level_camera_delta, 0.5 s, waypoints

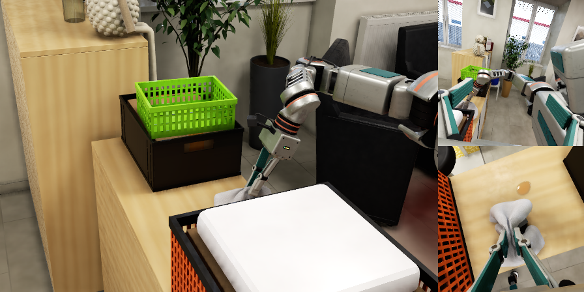R 119 732 1154, -39 92 -11, -28 0 96, 13. L 505 333 860, -34 7 94, 94 0 34, 144. Camera 1662, 2 47 88, 100 -4 0

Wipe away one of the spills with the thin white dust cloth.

R500579502500500500494 L500500500
